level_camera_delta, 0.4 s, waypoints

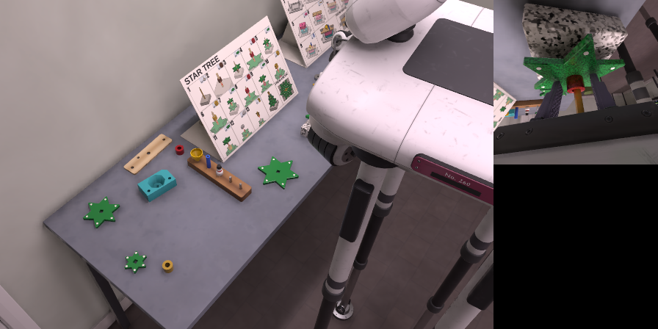R 259 1061 1108, -17 79 -59, 96 0 -28, 45. Base. Camera 1948, -1 77 64, 100 1 0

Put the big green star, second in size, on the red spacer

R500475510500499500540 B500500500
